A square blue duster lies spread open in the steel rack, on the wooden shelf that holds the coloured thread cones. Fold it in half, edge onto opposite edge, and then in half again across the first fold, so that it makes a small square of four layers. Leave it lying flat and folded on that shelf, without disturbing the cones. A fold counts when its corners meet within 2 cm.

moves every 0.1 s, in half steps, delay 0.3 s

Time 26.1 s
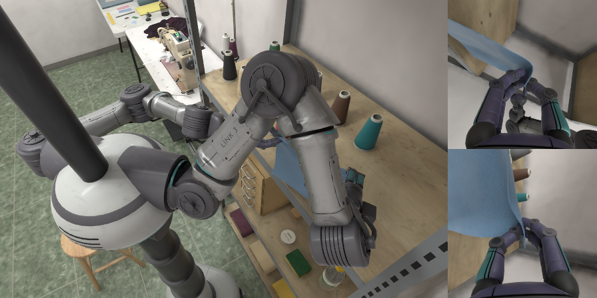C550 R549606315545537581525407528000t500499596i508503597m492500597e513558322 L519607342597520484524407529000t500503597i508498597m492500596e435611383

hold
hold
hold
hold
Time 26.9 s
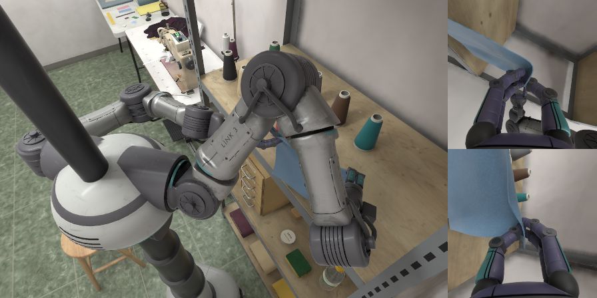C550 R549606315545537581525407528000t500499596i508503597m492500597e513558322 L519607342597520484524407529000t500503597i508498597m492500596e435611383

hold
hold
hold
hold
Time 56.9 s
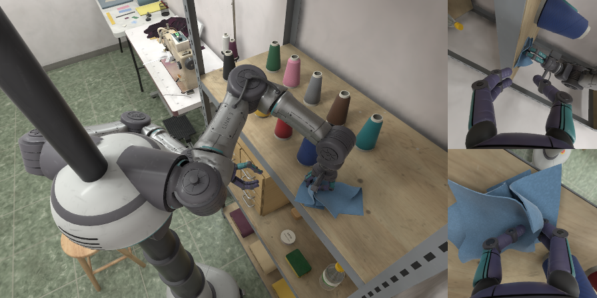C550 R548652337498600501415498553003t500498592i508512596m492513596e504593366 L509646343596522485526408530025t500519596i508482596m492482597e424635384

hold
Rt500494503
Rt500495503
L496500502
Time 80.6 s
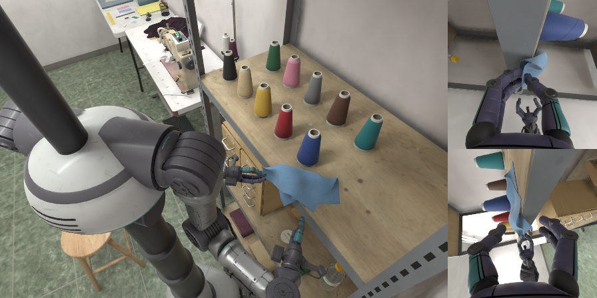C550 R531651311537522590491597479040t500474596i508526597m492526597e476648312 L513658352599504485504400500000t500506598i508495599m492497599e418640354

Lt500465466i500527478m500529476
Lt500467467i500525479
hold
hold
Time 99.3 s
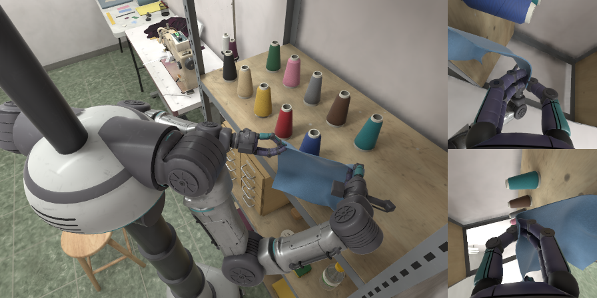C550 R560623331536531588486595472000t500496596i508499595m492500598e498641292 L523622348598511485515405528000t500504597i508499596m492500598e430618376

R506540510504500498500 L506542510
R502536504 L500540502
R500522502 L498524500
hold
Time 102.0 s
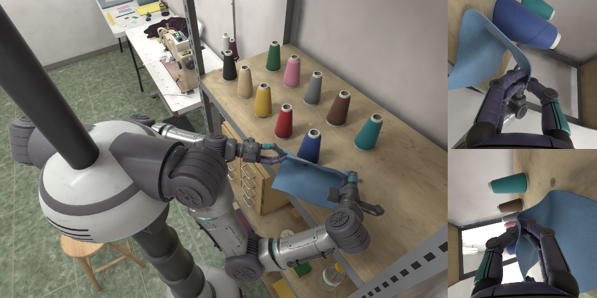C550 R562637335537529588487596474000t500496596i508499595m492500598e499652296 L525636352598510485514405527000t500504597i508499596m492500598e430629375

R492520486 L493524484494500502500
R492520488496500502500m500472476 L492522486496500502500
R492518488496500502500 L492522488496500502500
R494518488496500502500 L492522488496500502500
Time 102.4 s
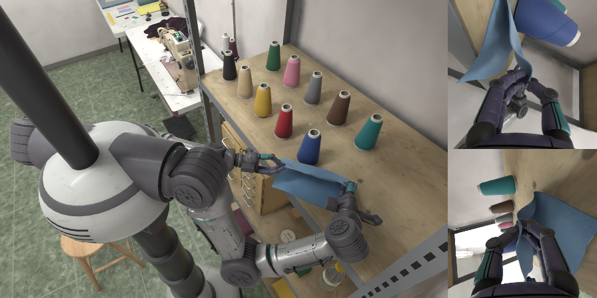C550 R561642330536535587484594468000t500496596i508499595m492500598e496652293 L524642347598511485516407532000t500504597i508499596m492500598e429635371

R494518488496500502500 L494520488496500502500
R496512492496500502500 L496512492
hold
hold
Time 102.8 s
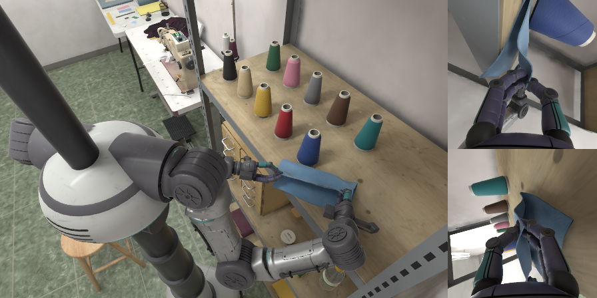C550 R560647328535538586483592466000t500496596i508499595m492500598e493653292 L522647344598512484517408534000t500504597i508499596m492500598e427638368

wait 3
Rt500528474i500481486m500475480 Lt500470472i500522483m500524480
Rt500514489i500495495m500490492 Lt500484488i500508494m500509492
Rt500494499i500513501m500510499 Lt500506498i500490500m500489499
Rt500486500i500519502m500518499 Lt500515500i500483501m500483500
Rt500484500i500519501m500518499 Lt500516500i500482501m500482500
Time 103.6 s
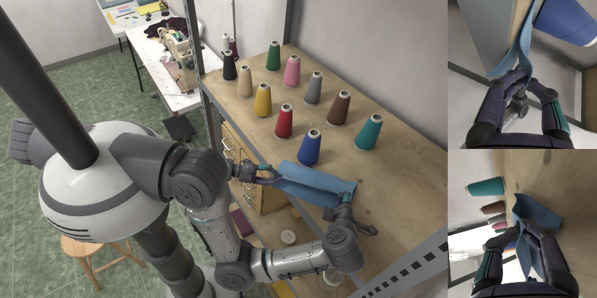C550 R559647327535539585483592465000t500496596i508499595m492500598e493652292 L522647344598512484517408535000t500504597i508499596m492500597e427639367

Rt500488501i500512501 Li500488501
Rt500495500i500505500m500505500 Lt500504500i500495500m500495500
Rt500500501 Li500499500
Rt500501500 Li500501500
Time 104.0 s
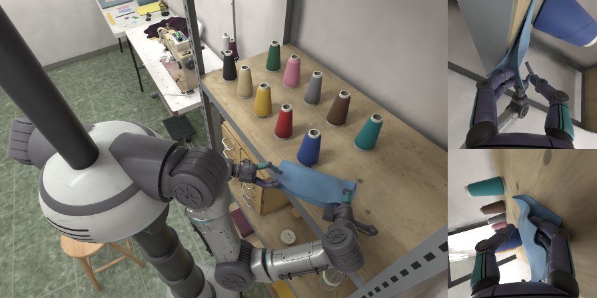C550 R559647327535539585483592465021t500483596i508516596m492515596e493652292 L522647344598512484517408535021t500517596i508484597m492485597e427639367

Ri500502501m500501501
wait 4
R498500496 L496500500
R494498490 L488500502
R489498480i500503500 L478500503
R485496469 L468500505
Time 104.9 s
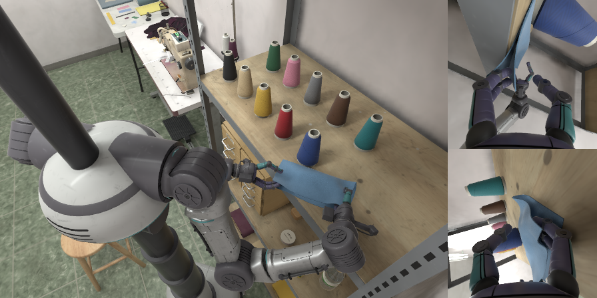C550 R559647327535539585483592465025t500481596i508517597m492518597e493652292 L522647344598512484517408535025t500519596i508482597m492482597e427639367

R481496461 L460500505
R478494455i500501500 L452498506
R481494461i500499500 L460498505
R491496480i500498500 L480500503
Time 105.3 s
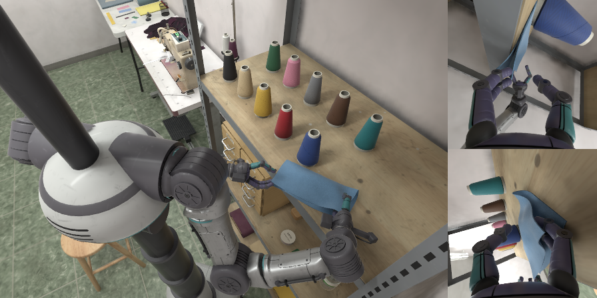C550 R557646321535539585483592465026t500481596i508519597m492518597e491652289 L516648345598513484517408535025t500519596i508482597m492482597e422641371

hold
hold
L500498500
hold
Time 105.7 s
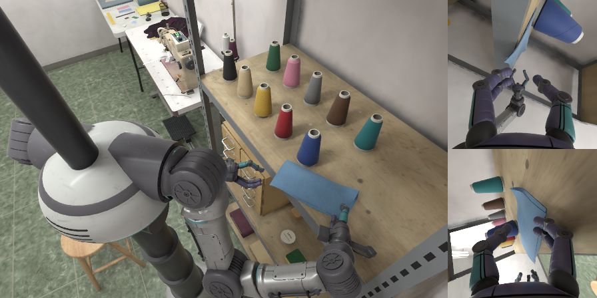C550 R554646316535539585483592465026t500481596i508519597m492518597e489651287 L510648346598512484517408535025t500519596i508482597m492482597e417642373

hold
R500502500 L500498500
Re496494500 L500492500e502490502
Re494486502 L500484500e502482502
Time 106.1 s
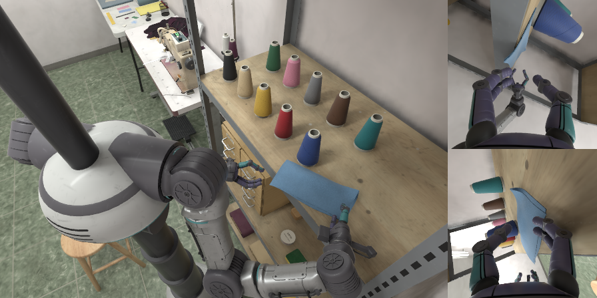C550 R554646316535539585483592465025t500481596i508518597m492518597e489651287 L510647346598512484517408535025t500519596i508482597m492482597e417642373

Re492480506 L500478500e500476500
Re492474510 L500472500e500470498
Re492470510 L500466500e500466498
Re492466510 L500462500e500462498
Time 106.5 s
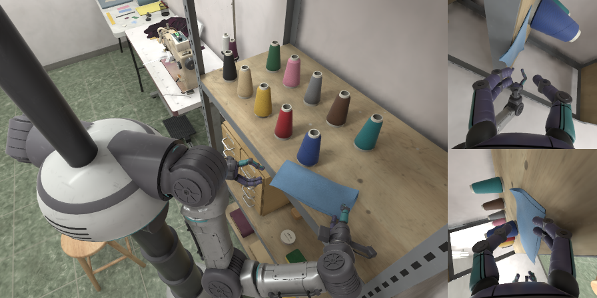C550 R554646316535539585483592465025t500481596i508518597m492518597e488650287 L511645346598512484517408535025t500519596i508482597m492482597e417640373

Re492464510 L498460500e500460500
Re494464510 L498460500e500460500
Re494466508 L500462500e500462500
Re496468508 L500464500e500466498
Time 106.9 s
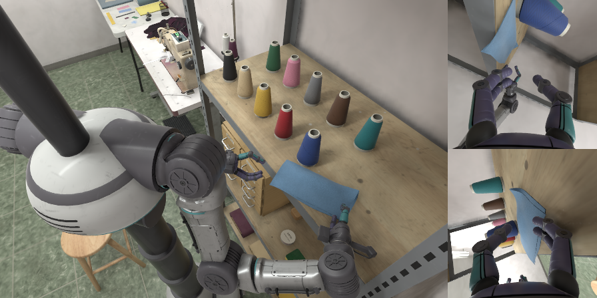C550 R554646316535539585483592465025t500481596i508518597m492518597e486644289 L511637346598512484517408535025t500519596i508482597m492482597e417633373

Re498472506 L500470498e500470500
R500498500e498478504 L500476500e500476500
Re500484502 L500482500e500484500
Le500492500
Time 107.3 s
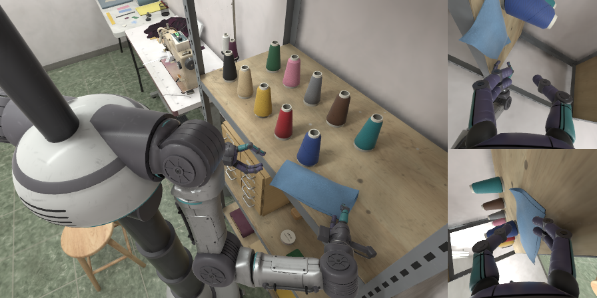C550 R554646316535539585483592465025t500481596i508518597m492518597e485636291 L511630346598512484517408535025t500519596i508482597m492482597e417625373

hold
hold
hold
Re505506520
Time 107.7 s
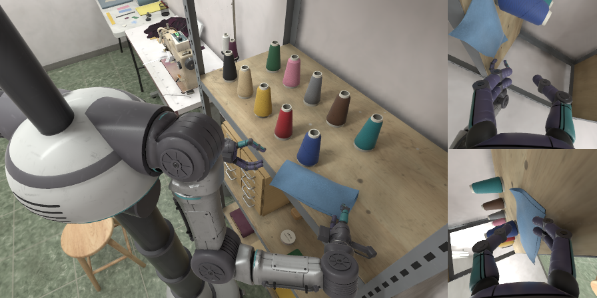C550 R554646316535539585483592465025t500481596i508518597m492518597e485633291 L511627346598512484517408535025t500519596i508482597m492482597e417621373

Re514512547
Re522514561
Re526510563
Re530506561
Re534500559
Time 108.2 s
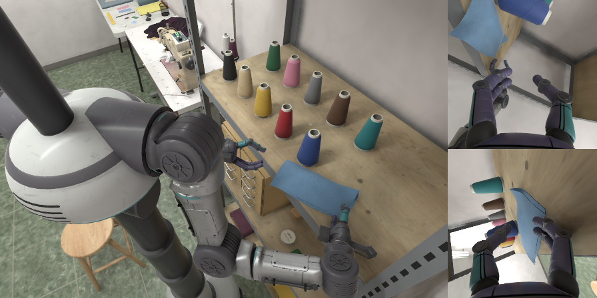C550 R554646316535539585483592465025t500481596i508518597m492518597e486634296 L511627345598512484517408535025t500519596i508482597m492482597e417621373

R498498500t500499500i500502500m500501500e532496555 L494498502
R494494500508510496500t500495500i500505500m500505500e507500540 L465490525506498502500
R488490500514520488500t500494500i500506500m500506500e473506527 L432484550514498506500
R482486499519526485500i500505500e455506520 L412478563518500507500
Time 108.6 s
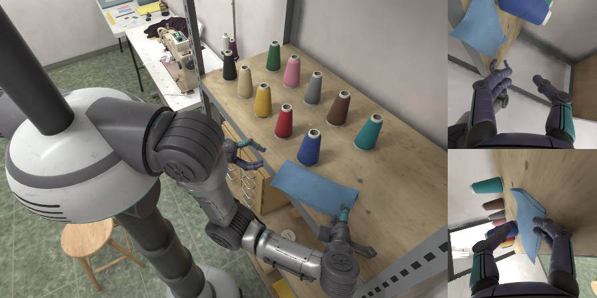C550 R554646316535539585483592465025t500481596i508518597m492518597e492636309 L511627346598512484517408535025t500519596i508482597m492482597e417621373

R480486499519526485500e459504527 L406478565518500507500
R482488501520526487500e465500537 L410478563518498507500
R486490502518528487500 L414478565518498507500
R484492503514530486500 L417480571518498507500
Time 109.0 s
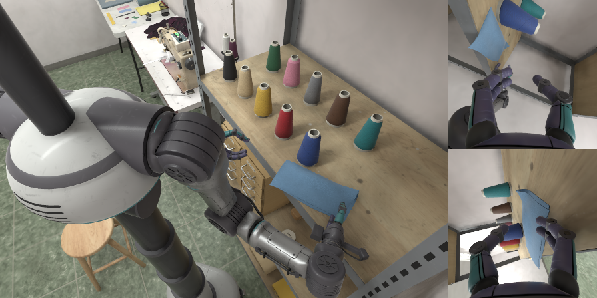C550 R552644316548529583485596475035t500476596i508523597m492523597e489636316 L499624354598517486520406527025t500519596i508482597m492482597e407616384

R478494505510532490500 L419484575518498507500
R476494507506534492500 L423486581518496507500
R476498509504534494500e470478565 L429488586516496507500
R478500509504534494500e481470571 L433488588516496507500
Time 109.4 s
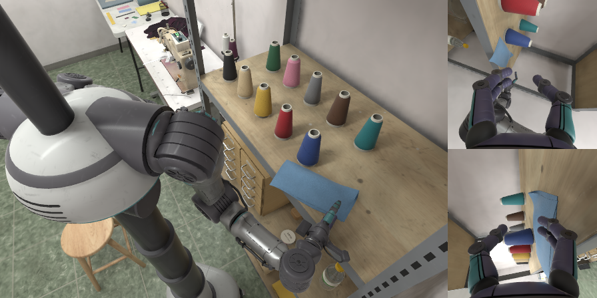C550 R549642316566513574492599490037t500475596i508524597m492524597e482636325 L480620368597524490525404515025t500519596i508482597m492482597e387604394

R478500511504534492500e489464574 L437490584516496507500
R480500511504536492500e495458572 L458494555510496504500
R480500513504536494500e502454568 L483498521
R477498519502534500500e502446568
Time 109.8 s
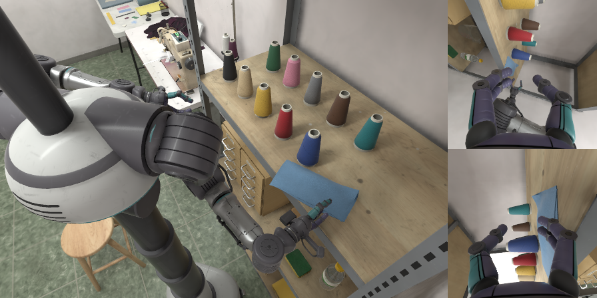C550 R544641317583506555495600496037t500475596i508524597m492524597e476631338 L464617386596529496529404504025t500519596i508482597m492482597e370590395

R473498525502532504500e500436568
R471496537500532510500e500422568
R468494545499532516500e502406568
R470494547499530520500e506398560
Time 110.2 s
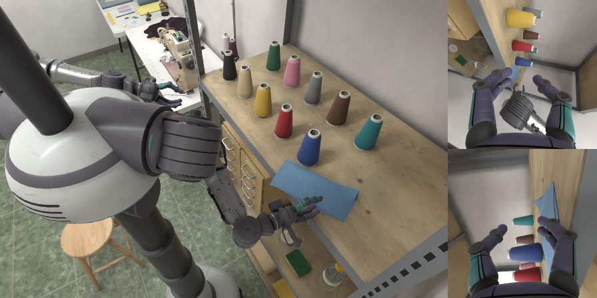C550 R540641320595502532498600499037t500475596i508524597m492524597e475621353 L459617394595531499531405500025t500519596i508482597m492482597e365586394

R472494547499530518500e514398547
R476496547497530518500e525398535
R482496547497530520500e535398525
R492498548499522524500e546408514
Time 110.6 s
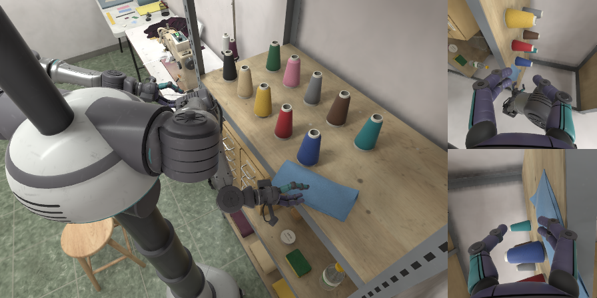C550 R532640330599514507486599501037t500475596i508524597m492524597e476597369 L459617394595531499531405500025t500519596i508482597m492482597e365586394

R502502546503514528500e552422504
R515504543505506532500e554426496
R525504541505502534500e548432490
R531506539505502536500e545440484
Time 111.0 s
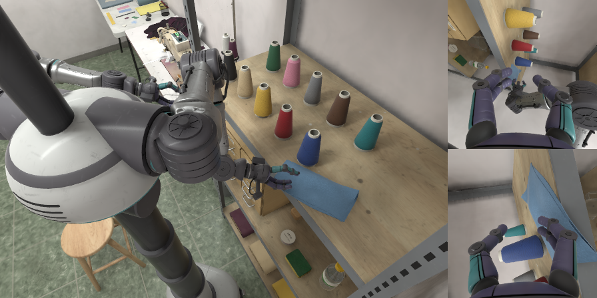C550 R529640338596527489473596503037t500475596i508524597m492524597e483581372 L459617394595531499531405500025t500519596i508482597m492482597e365586394

R531504537505502534500
R519502525503500522500 L500498500
hold
hold
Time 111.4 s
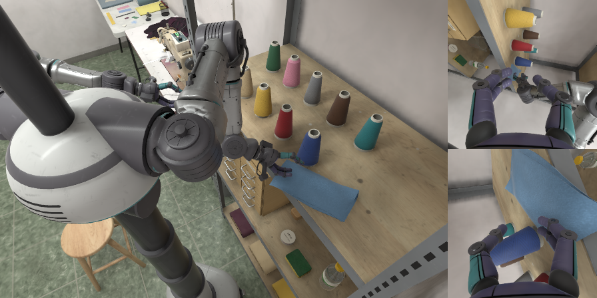C550 R533641348585550487450586508037t500475596i508524597m492524597e493567370 L459617393595531499531405500025t500519596i508482597m492482597e365586394

hold
hold
R504514500
R506526500
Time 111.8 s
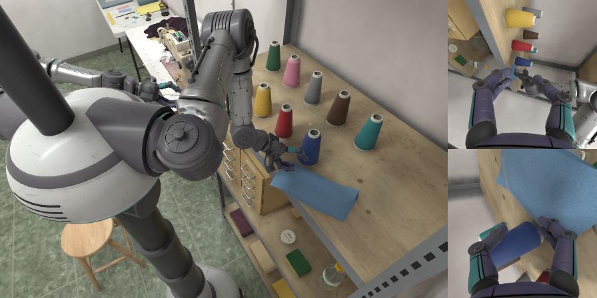C550 R536642351580559488442581509037t500475596i508524597m492524597e496563369 L459617394595531499531405500025t500519596i508482597m492482597e365586394

R504528500
R500522500
R498512498500496500500
R494504496500492502500
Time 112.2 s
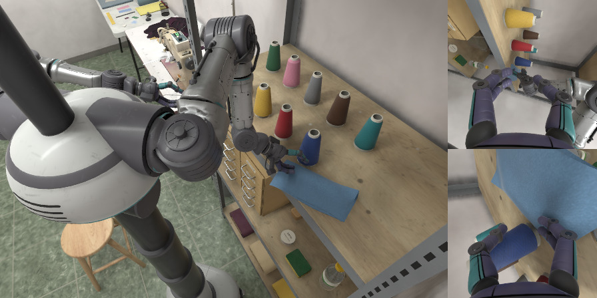C550 R536645351580559488442581509037t500475596i508524597m492524597e497566369 L459617394595531499531405500025t500519596i508482597m492482597e365586394

R490502494500488500500i500503500
R486502494500482500500i500504500m500504500
R482502493500480500500i500505500
R480500491500482500500i500506500
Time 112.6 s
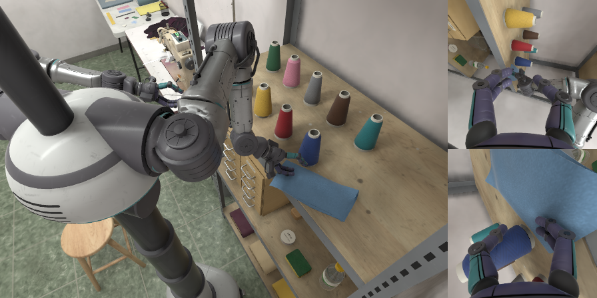C550 R536647351580559491441581507035t500475596i508521597m492522597e497569370 L459617394595531499531405500025t500519596i508482597m492482597e365586394

R486490494500490498500i500507500m500506499
R490482498500500494500i500507500
R476480503498514488500i500504500
R460484505497522482500i500499500m500499500
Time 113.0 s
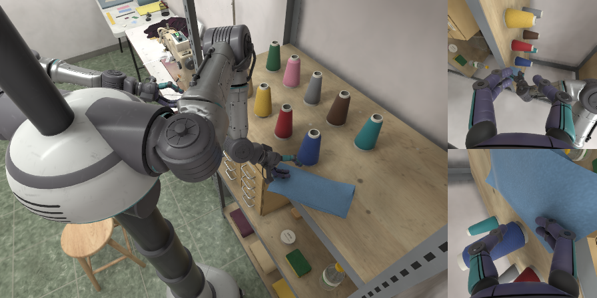C550 R532647349581559501441581499035t500475596i508522596m492522597e496571370 L459617394595531499531405500025t500519596i508482597m492482597e365586394

R468490505498518486500
hold
Ri500498500
R502500498
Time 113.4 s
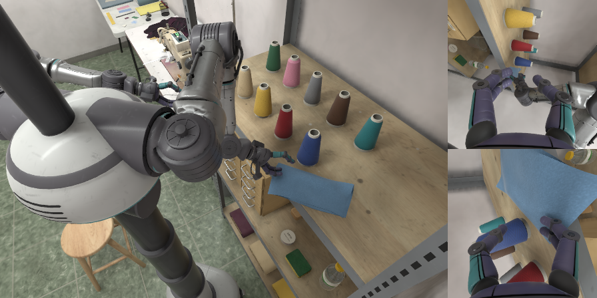C550 R527644350586551492449586504040t500475596i508526597m492526596e489569371 L459617394595531499531405500025t500519596i508482597m492482597e365586394

hold
hold
hold
hold
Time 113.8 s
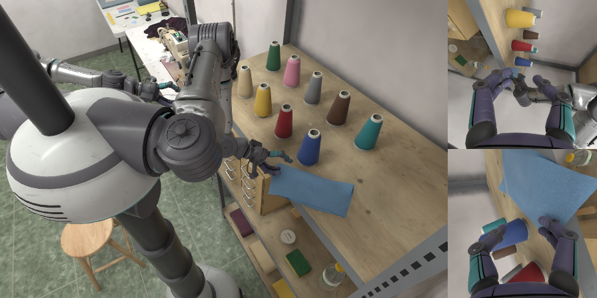C550 R526643350586550490450587505038t500475596i508524597m492525596e488569372 L459617394595531499531405500025t500519596i508482597m492482597e365586394

hold
hold
R478496503498510494500e500500500
R456496506496520486500e498504502
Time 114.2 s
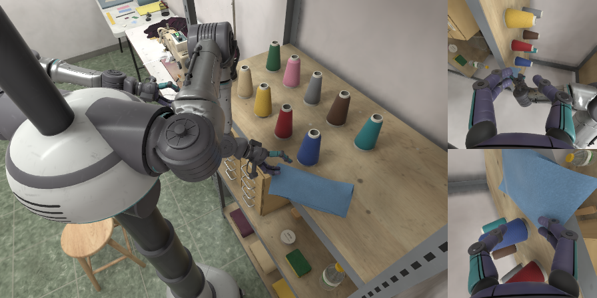C550 R526643350586550491450587505038t500475596i508524597m492525596e488569372 L459617394595531499531405500025t500519596i508482597m492482597e365586394

R448504506495526482500e488522504
R450516504495526482500e492540504
R456528504497526482500e502552502 Le500500500
R464536501497524482500e498560500
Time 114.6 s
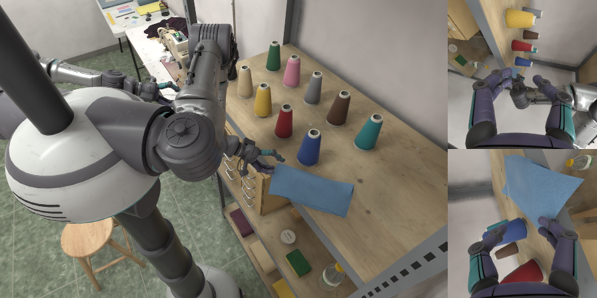C550 R519643351588542479458591508038t500475596i508524597m492525596e487571372 L459617394595531499531405500025t500519596i508482597m492482597e365586394

R478542497496520486500e498564496
R490544496496516490500e498556494
R498528496498510494500
R500510498
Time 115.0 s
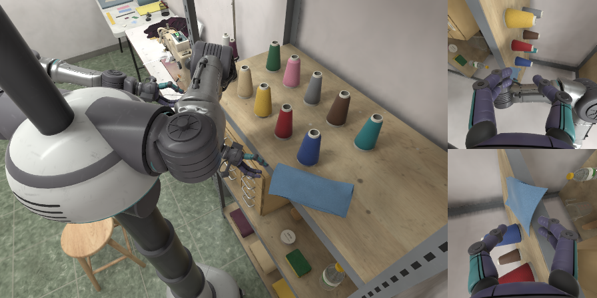C550 R511650351588531463472595512038t500475596i508524597m492525596e486583372 L459617394595531499531405500025t500519596i508482597m492482597e365586394

hold
hold
R516504493
R530508487
R533506483
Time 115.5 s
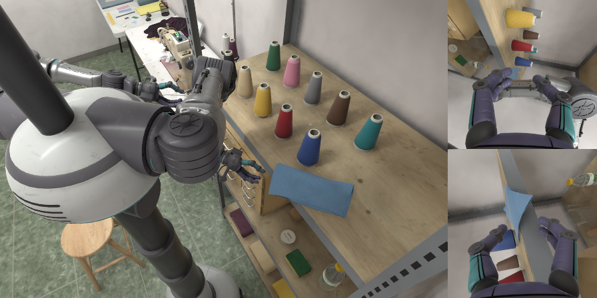C550 R511654350587528458475596512038t500475596i508524597m492525596e486588371 L459617394595531499531405500025t500519596i508482597m492482597e365586394

R529504485
R526502487
R522500489
R514500492
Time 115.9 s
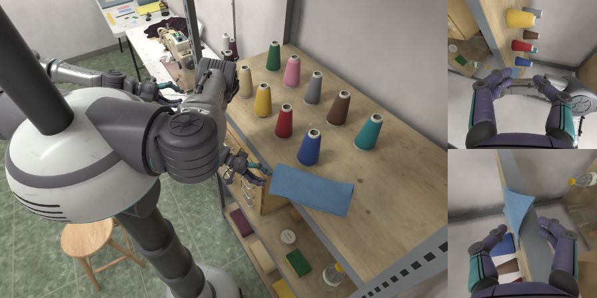C550 R516655348587528459475596512038t500475596i508524597m492525596e488588371 L459617394595531499531405500025t500519596i508482597m492482597e365586394

hold
hold
hold
Rt500503500i500497500m500497500
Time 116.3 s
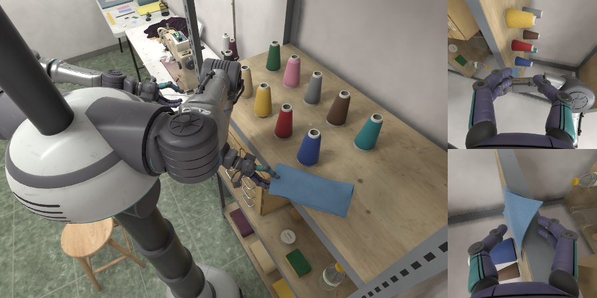C550 R520655346587528459475596512038t500475596i508524597m492525596e490589371 L459617394595531499531405500025t500519596i508482597m492482597e365586394

Rt500505500i500495500m500495500
hold
Rt500505500i500495500m500496500
Rt500505500i500495500m500496500
Rt500505500i500495500m500496500
Rt500505500i500495500m500496500
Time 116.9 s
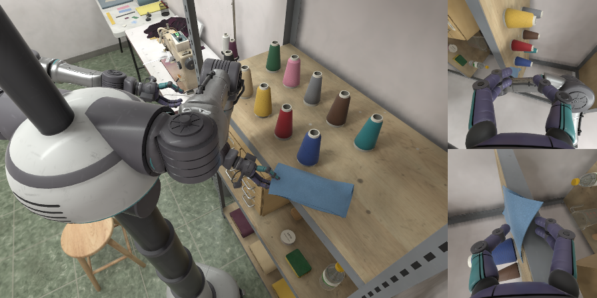C550 R520655346587528459475596512029t500480596i508520597m492520596e490589371 L459617394595531499531405500025t500519596i508482597m492482597e365586394

Rt500505500i500495500m500496500
Rt500505500i500495500m500496500
Rt500505500i500495500m500496500
Rt500505500i500495500m500496500
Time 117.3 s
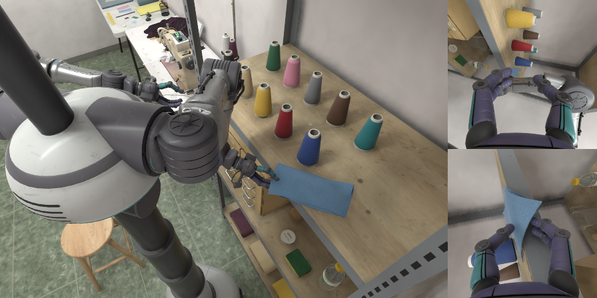C550 R520655346587528459475596512019t500485596i508515597m492516596e490589371 L459617394595531499531405500025t500519596i508482597m492482597e365586394

Rt500505500i500495500m500496500
Rt500505500i500495500m500496500
Rt500505500i500495500m500496500
Rt500506500i500494500m500496501
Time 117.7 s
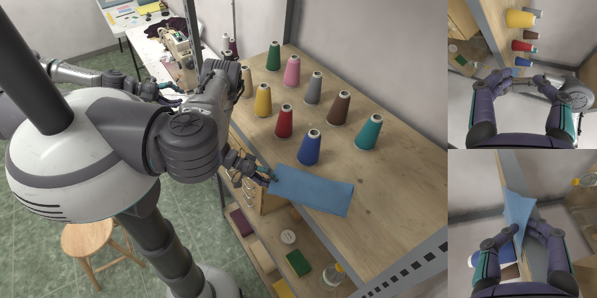C550 R520655346587528459475596512009t500491596i508509597m492512596e490589371 L459617394595531499531405500025t500519596i508482597m492482597e365586394

Rt500507499i500493499m500496500
Rt500502499i500491499m500495500
Ri500490498m500494500
Ri500489498
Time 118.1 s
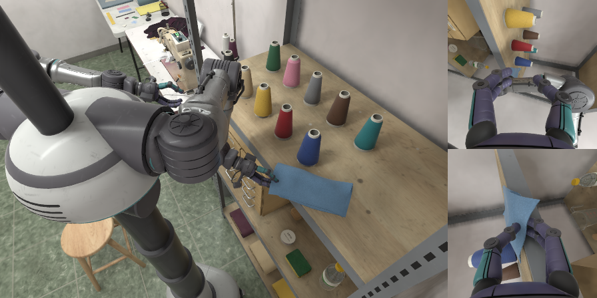C550 R520655346587528459475596512004t500492598i508508599m492508597e490589371 L459617394595531499531405500025t500519596i508482597m492482597e365586394

Rm500494499
Rm500493499
Rt500519490i500484491m500489494
Rt500530479i500475483m500480486
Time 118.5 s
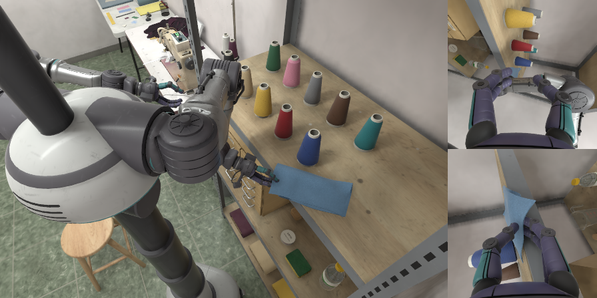C550 R520655346587528459475596512002t500490598i508504599m492503598e490589371 L459617394595531499531405500025t500519596i508482597m492482597e365586394

Rt500536467i500469474m500474478
hold
R500502500500500500500
Rt500535468
hold
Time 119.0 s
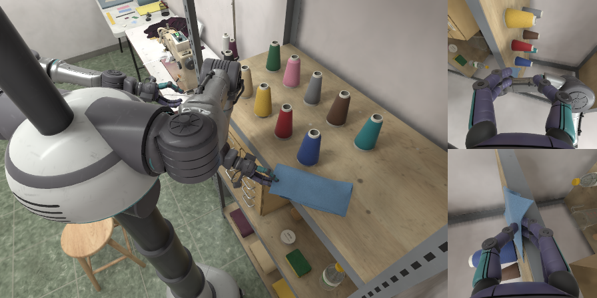C550 R520655346587528459475596512000t500490597i508502599m492501597e490589371 L459617394595531499531405500025t500519596i508482597m492482597e365586394

hold
R508480498504500510500
R514460494509500518500e530432503
R520452491511500524500i500471475
R522452489511500526500
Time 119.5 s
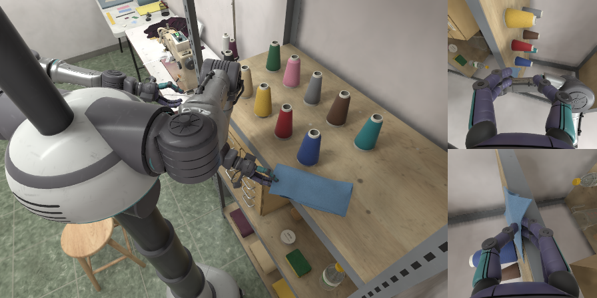C550 R520655346587527458476596512000t500490597i508502599m492501597e490589371 L459617393595531499531405500025t500519596i508482597m492482597e365586394

R524452487513500528500t500534469
R525456485515500529500
R516472489509500520500
R506490496504500508500
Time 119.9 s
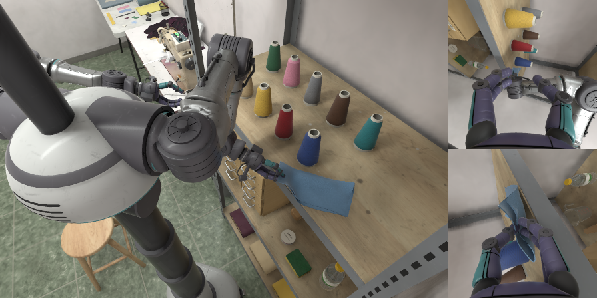C550 R525645344580546462458589520000t500491597i508501598m492502597e499569369 L459617394595531499531405500025t500519596i508482597m492482597e365586394

Ri500472476
hold
hold
R514490494506498512500
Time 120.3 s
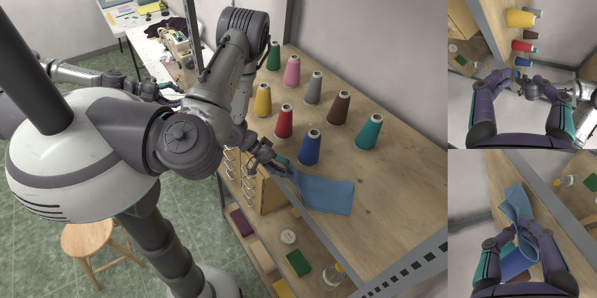C550 R527641343574558465448582525000t500491597i508500598m492502597e503561366 L459617393595531499531405500025t500519596i508482597m492482597e365586394

R528480489513496526500
R533476483515496533500
R531478483515496533500
R531482485515496533500
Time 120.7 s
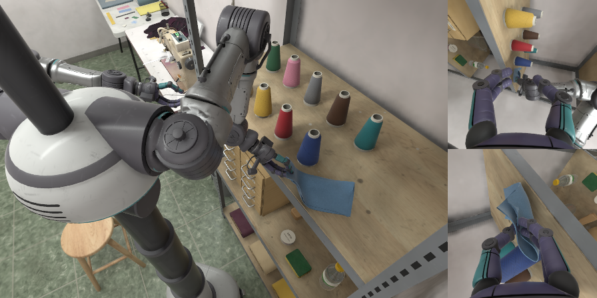C550 R528640343572560466446580526000t500491597i508500598m492502597e504559365 L459617394595531499531405500025t500519596i508482597m492482597e365586394

R533486485513498532500
R533492485513498532500
R533494485515498533500
R533496483515498533500
